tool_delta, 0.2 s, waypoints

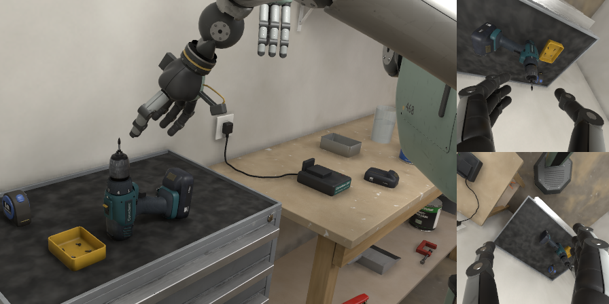R 104 146 1058, 0 100 0, 3 0 -100, 126, tips 0 -75 145, 23 74 147, 0 74 147, -23 74 147. L -118 288 846, -49 86 17, -44 -8 -90, 74, tips 0 47 145, 23 -45 147, 0 -45 147, -23 -45 147. Camera 559, 3 36 93, 100 -9 0

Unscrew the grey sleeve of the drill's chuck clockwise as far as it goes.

R500500500 L490494518494499479501t500500500i500500500m500500500r500500500
